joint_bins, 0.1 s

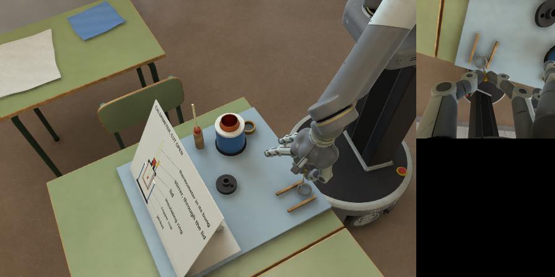R joints -66 42 -24 100 2 50 81, 458 385 914, 5 -9 -99, 51 -85 10, 2, tips 0 -15 176, 30 110 168, 0 10 178, -30 110 169. Torso joints 805. Base. Camera 773 868 1827, -7 -59 -80, -97 23 -8

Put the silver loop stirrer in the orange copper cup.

131 124 130 128 122 132 116 0 128 128 128 128 126 129 128 128 128 128 126 129 128 128 128 128
